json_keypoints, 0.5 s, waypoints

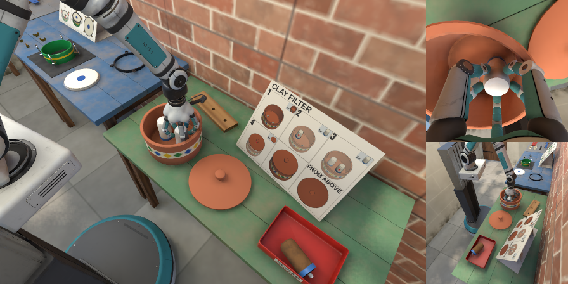R 495 -190 113, 0 0 -100, -100 -4 0, 53, tips 0 -32 147, 30 -9 146, 20 28 147, -22 30 147, -34 -11 146. Base. Camera 14 -579 805, 55 29 -78, 47 -89 0
{"arm": {"points": [495.3, -189.5, 232.7, 531.3, -188.4, 112.6, 458.7, -191.6, 112.8], "thumb": [0.0, -32.4, 146.9], "index": [30.0, -9.2, 146.1], "middle": [19.7, 27.5, 146.5], "ring": [-21.6, 29.8, 146.5], "little": [-34.3, -10.6, 146.1]}, "base": [0.0, 0.0, 0.000]}

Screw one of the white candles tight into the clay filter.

{"arm": {"points": [492.9, -188.1, 233.4, 512.3, -153.4, 113.3, 473.3, -223.5, 113.6], "thumb": [0.0, -37.2, 146.9], "index": [36.9, -11.6, 146.1], "middle": [22.9, 31.3, 146.0], "ring": [-22.3, 31.0, 146.8], "little": [-36.4, -11.6, 147.1]}, "base": [-0.1, 0.0, 0.000]}
